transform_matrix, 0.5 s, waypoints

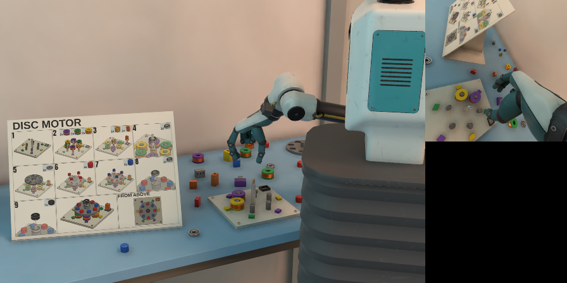R 317 -318 132, 0 1 -100, 97 -25 0, 50, tips 15 14 124, 24 80 125, 6 79 125, -10 40 66, -22 39 60. Base. Camera 81 1289 781, 19 -92 -35, -98 -20 -1
matrix: 0.246 0.969 0.001 0.317 0.969 -0.246 0.008 -0.318 0.008 -0.001 -1.000 0.132; gripper: 0.050; thumb: 0.015 0.014 0.124; index: 0.024 0.080 0.125; middle: 0.006 0.079 0.125; ring: -0.010 0.040 0.066; little: -0.022 0.039 0.060
base: 0.000 0.000 0.000

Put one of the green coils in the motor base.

matrix: 0.726 0.688 -0.002 0.294 0.688 -0.726 0.005 -0.429 0.002 -0.006 -1.000 0.101; thumb: 0.015 0.015 0.124; little: -0.021 0.039 0.060
base: 0.000 0.000 0.001
